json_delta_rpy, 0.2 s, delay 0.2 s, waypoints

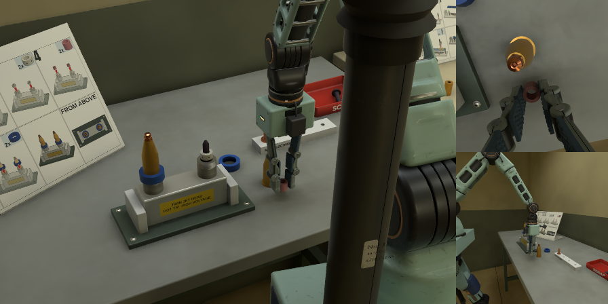R 479 31 43, -1 0 -100, 22 -98 -1, 20. Base. Camera -476 335 775, 82 -17 -55, -21 -98 -2

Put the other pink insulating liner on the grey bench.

{"arm": {"position": {"x": 0.0, "y": 0.0, "z": -3.0}, "rotation": {"roll": 0.0, "pitch": -0.3, "yaw": 0.0}, "grip": 0.09}, "base": {"forward": -0.1, "left": 0.0, "turn_left": 0.0}}
